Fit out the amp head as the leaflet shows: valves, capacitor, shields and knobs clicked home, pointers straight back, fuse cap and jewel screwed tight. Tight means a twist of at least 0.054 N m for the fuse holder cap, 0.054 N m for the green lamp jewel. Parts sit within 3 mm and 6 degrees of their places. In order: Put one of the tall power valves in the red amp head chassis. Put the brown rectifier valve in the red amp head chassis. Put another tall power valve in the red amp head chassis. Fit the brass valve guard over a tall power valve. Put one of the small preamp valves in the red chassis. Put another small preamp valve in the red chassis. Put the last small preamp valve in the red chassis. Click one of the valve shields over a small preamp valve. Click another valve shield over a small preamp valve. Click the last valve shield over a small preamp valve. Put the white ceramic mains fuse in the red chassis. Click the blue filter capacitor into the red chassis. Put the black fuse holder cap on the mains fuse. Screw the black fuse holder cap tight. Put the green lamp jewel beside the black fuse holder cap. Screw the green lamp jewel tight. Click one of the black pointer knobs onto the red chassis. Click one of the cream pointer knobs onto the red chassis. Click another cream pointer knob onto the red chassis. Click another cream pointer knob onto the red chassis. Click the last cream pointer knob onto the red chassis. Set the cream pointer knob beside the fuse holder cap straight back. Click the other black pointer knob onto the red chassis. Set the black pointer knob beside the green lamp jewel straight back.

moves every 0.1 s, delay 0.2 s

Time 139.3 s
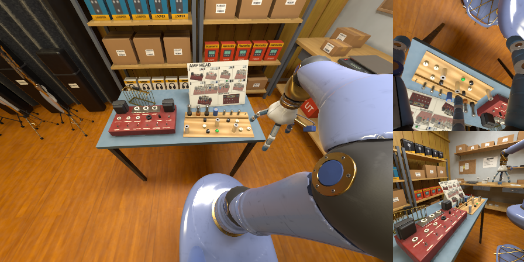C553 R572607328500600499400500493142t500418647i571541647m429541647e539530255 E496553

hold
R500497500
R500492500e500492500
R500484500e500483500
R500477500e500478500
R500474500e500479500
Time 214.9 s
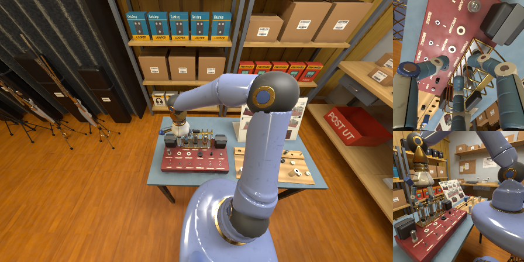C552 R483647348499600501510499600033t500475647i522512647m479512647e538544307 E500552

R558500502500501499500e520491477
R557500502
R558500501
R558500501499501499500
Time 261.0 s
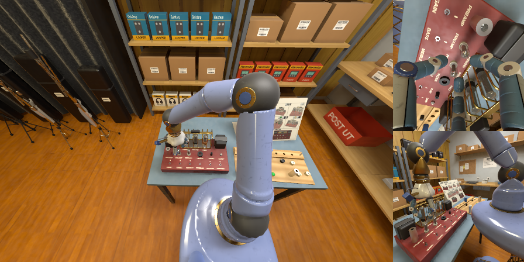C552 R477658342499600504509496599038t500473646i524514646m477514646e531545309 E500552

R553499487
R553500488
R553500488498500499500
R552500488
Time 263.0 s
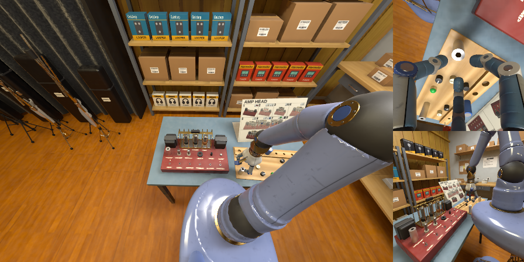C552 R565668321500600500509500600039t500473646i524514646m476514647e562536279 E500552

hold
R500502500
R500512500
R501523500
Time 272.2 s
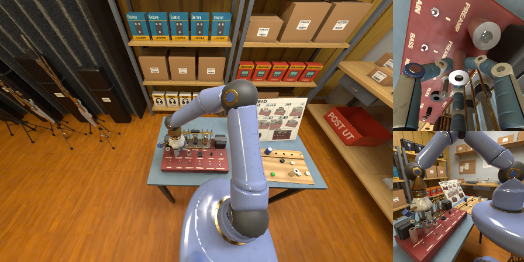C552 R473674347500600498509502600020t500482646i517509646m485508646e528557322 E500552

hold
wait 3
R500498500
R500497500
hold
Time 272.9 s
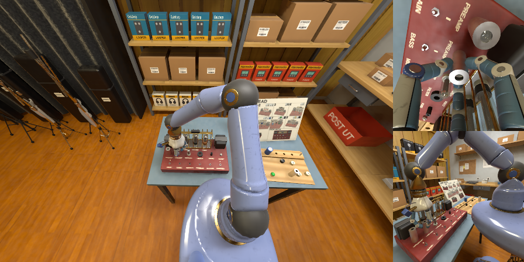C552 R473673347500600498509502600020t500482646i517510646m485508646e528556322 E500552

hold
Rt500509496i489493494m511494494
R500498500t500500499i499500500m501500500
Rt500499500i501500500m499500500
R500497500t500499500i501501500m499501500
R500495500t500499500i501501500m499501500
R500491500t500498499i502501499m498501499
R500483500t500495500i503502500m496502500
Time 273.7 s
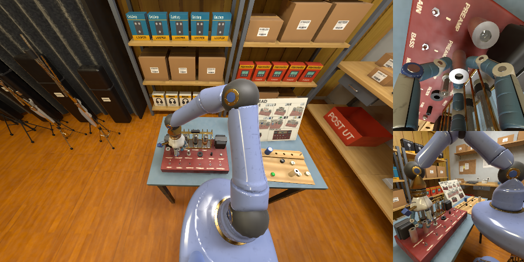C552 R473673347500600498509502600025t500480647i519511647m483510647e528556321 E500552

R502474499t500496500m496502500
R509466498500499500500
R519463497i501500500m498501500
R535471494500499499500e526479474
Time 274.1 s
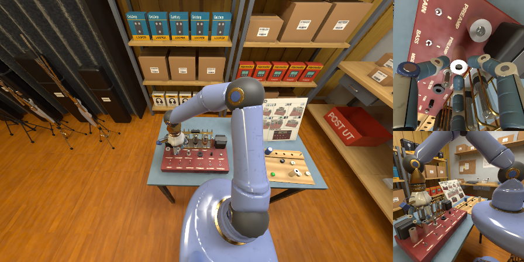C552 R473665347500600498509502600032t500475646i521512646m480511646e530552318 E500552

R548483492500498499500
R555492491499497500500
R556496491499497500500
R557498490499497499500
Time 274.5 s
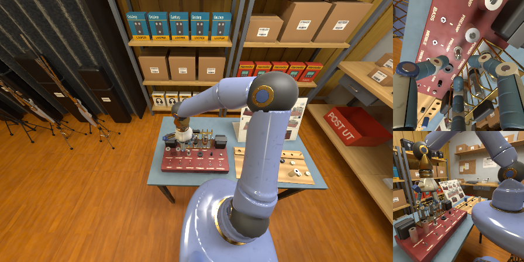C552 R487653345500600500507500600034t500475646i522512646m478512646e540543306 E500552

R557499490499497499500e518489470
R556500491500497499500e516491471
R557500491500497499500
R556500490499497499500
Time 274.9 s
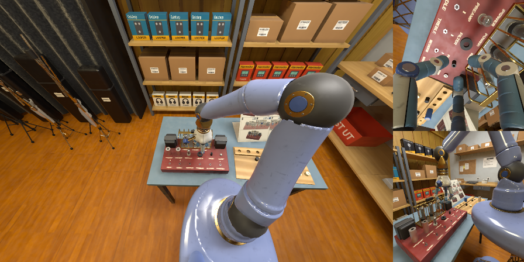C552 R510652341500600499502501600034t500475646i522512646m478512646e550537292 E500552

R556500490499496499500
R556500491500496499500
R556500490500496499500
R556500490500497499500e510500485
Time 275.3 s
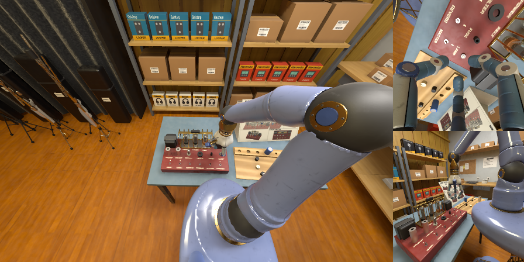C552 R534652337500600499497501600034t500475646i522512646m478512646e553534281 E500552

R556499491500496499500e515501487
R557499491500496499500
R556500490500496499500
R555500490500496499500
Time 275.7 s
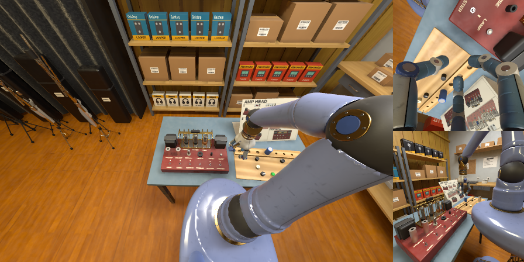C552 R558652333499600500491500600034t500475646i522512646m478512646e558534274 E500552

R556500491500497498500
R557500491499497498500e527510490
R557500490499497499500
R556500491500497499500
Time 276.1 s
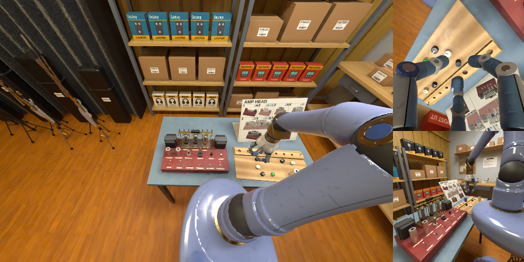C552 R581652329499600500486500599034t500475646i522512646m478512646e566536269 E500552

R556501491500496499500
R556503491500497499500
R556505491500497499500e530519492
R556509491500497499500e532522493
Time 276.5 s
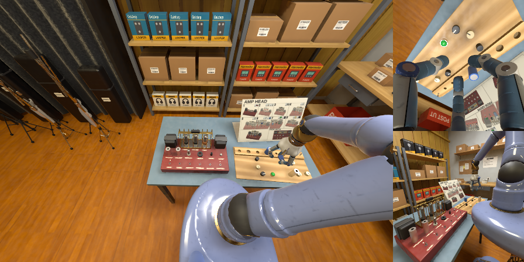C552 R605652324499600500480500598034t500475646i522512646m478512646e579541265 E500552

R554514491500498499500e531524496
R548521493500498498500e530526499
R539527494500498498500
R525528496500498499500
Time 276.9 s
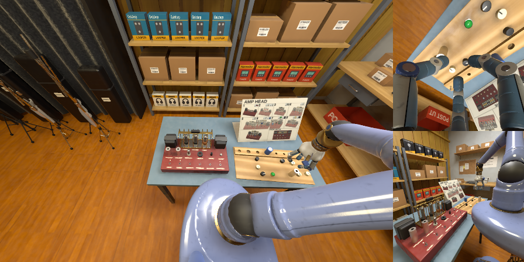C552 R628656321499600500477500597034t500475646i522512646m478512646e592550262 E500552

R513526498
R504516500
hold
hold
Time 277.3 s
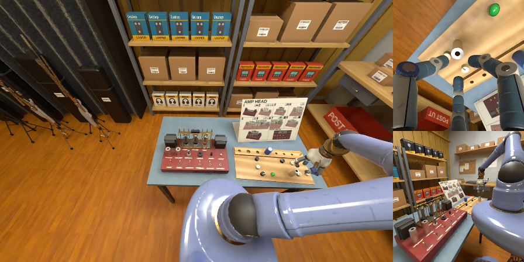C552 R640667318499600500474500597034t500475646i522512646m478512646e601560262 E500552

R500500501
R500502501t500498500i502501500m498501500
R500512500
R501523500
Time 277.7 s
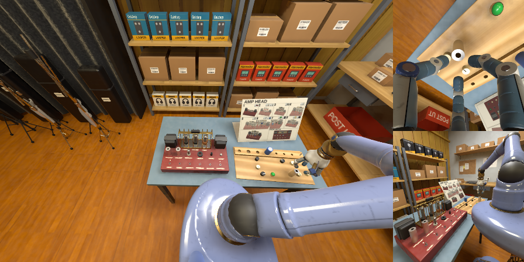C552 R640668319500600500474500597034t500475646i522512646m478512646e602560263 E500552

R501530500
R500531500
R500526500
R500519500
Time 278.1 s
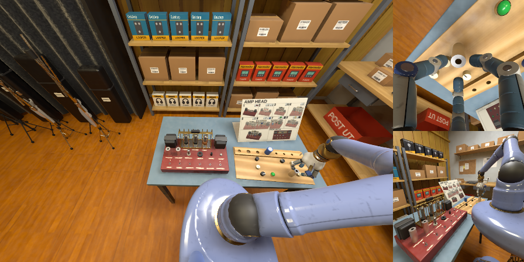C552 R640677319500600500474500597038t500473646i524513646m476513647e605564264 E500552

R500511500
hold
hold
hold
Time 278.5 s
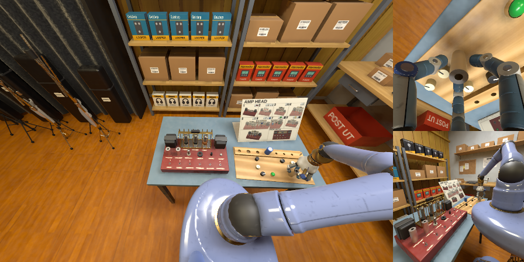C552 R640685319500600500474500597038t500473646i524514647m476514647e608569267 E500552

Rt500504500i496498500m504498500
hold
Rt500504500i496498500m504498500
Rt500504500i496498500m504498500
Rt500504500i496498500m504498500
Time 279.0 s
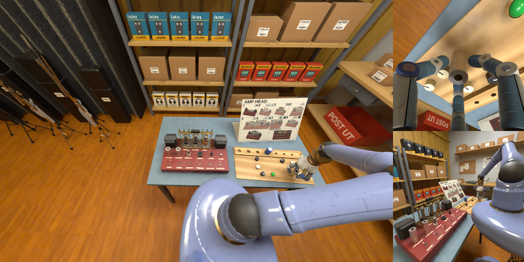C552 R640685319500600500474500597033t500476646i521512647m479512647e608569267 E500552

Rt500504500i496498500m504498500
Rt500504500i496497500m504497500
Rt500503499i496497498m504497498
Rt500509495i488493493m512493493
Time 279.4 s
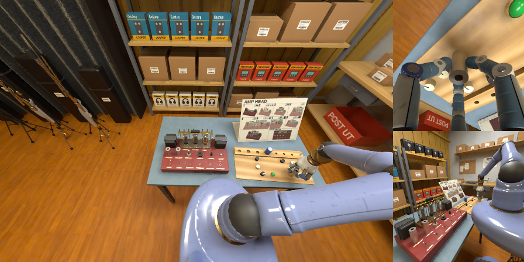C552 R640685319500600500474500597024t500480647i518510647m482510647e608569267 E500552

Rt500515492i480489488m520489488
Rt500517491i479488487m521489487
Rt500516492m520489488
hold
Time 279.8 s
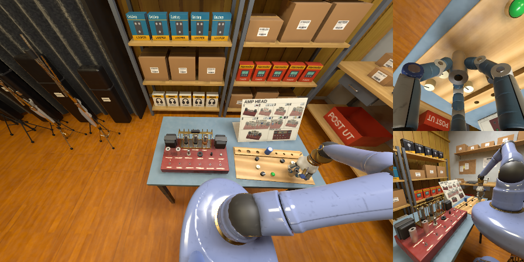C552 R640685319500600500474500597021t500481646i516509646m484509646e608569267 E500552

hold
Rt500510495i486491492m513493493
hold
R500500500
Rt500511495
hold
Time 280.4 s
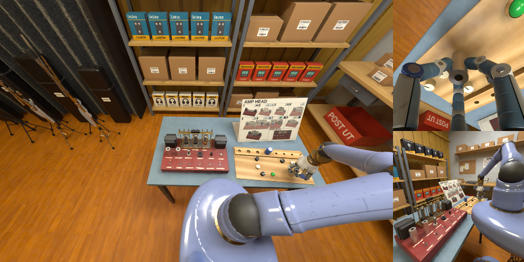C552 R640685319500600500474500597021t500481646i516509646m484509646e608569267 E500552

R500500500
hold
R500498500
R499487500e497494495
R498473500e492487493
R494461501500501500500e485478492
R489453502500502500500t500513494i484489491m515492492e479473492
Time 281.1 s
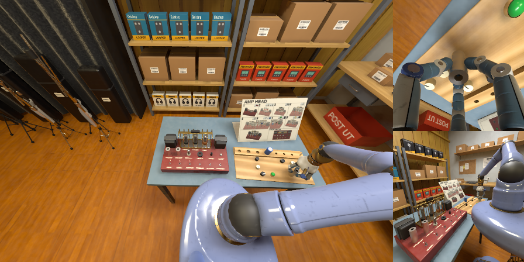C552 R640683319500600500474500597021t500481646i516509646m484509646e607568266 E500552

R480451504t500515493i482488489m517490490e474470494
R472453505499502501500t500516492i480487487m519489488e470469496
R462460507499503501500m519489489e468470498
R454468509m519490489e466472500
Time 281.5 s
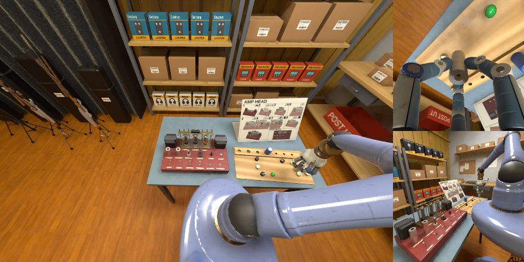C552 R636665320501600500476500597021t500481646i516509646m484509646e598557263 E500552

R449478509500502501500e467476502
R446485510500503501500
R444491510500503501500
R443496511500503501500
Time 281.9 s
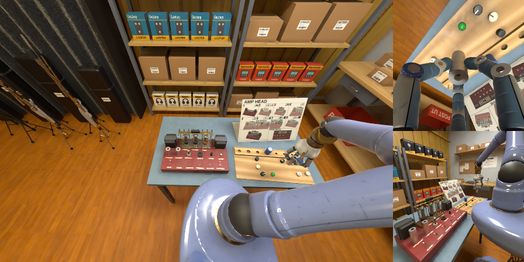C552 R618651323501600500479501598020t500481646i516509646m485509645e584544263 E500552

R443499511500503502500
R443500511500503502500e476490508
R443500511500503501500e476491508
R443500510500503501500e475493508
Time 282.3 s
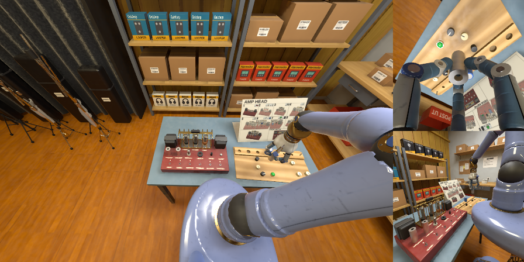C552 R594648327501600500484501599020t500481646i516509646m485509645e570537267 E500552

R443500511e477494508
R442500511500503502500e479496509
R443500511500503502500e484497509
R443500511500503501500e489499510
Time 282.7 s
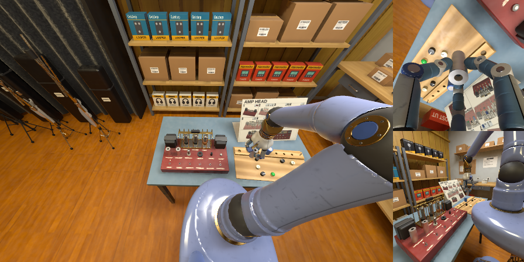C552 R570648332501600499487501599020t500481646i516509646m485509645e558533270 E500552

R443500510501503501500e493500512
R443500511501503501500
R443500511500503502500
R443501511500502502500
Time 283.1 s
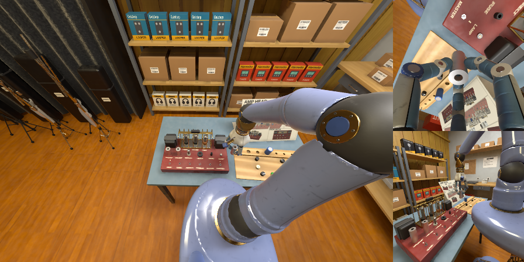C552 R546648336501600499492501600020t500481646i516509646m485509645e552533275 E500552

R443501511500502501500
R442501510500502501500
R442503511501502502500
R444505510501502502500e490514536
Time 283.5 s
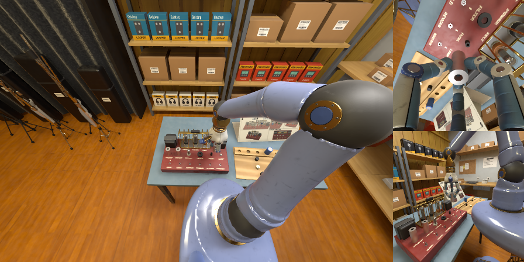C552 R522649340501600499496501600020t500481646i516509646m485509645e551535285 E500552

R446508510500502501500
R453511509500502501500i481486487m518490490
R466516506
R480517503
